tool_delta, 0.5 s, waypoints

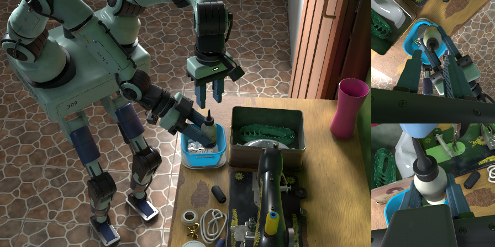R 40 909 883, 80 54 -24, -29 0 -96, 37. L 42 787 882, 0 100 0, -89 0 -46, 34. Camera 1041, -1 70 71, 100 2 0

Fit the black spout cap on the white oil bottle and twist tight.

R516540534500500500489 L500500483500500480500
